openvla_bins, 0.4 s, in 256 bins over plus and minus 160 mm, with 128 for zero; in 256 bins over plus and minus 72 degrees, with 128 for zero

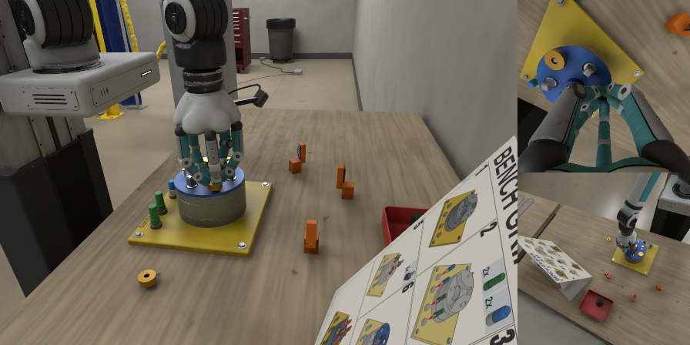R -77 4 609, 4 89 46, -42 43 -80, 13, tips 0 -15 147, 11 -7 146, 10 9 146, -8 13 147, -14 1 146. Base. Camera 392, -4 -89 -46

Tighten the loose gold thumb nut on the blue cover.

128 129 128 131 199 165 24 128 128 128 130 129 128 127 130 129 128 128 128 128 125 128 128 128 128
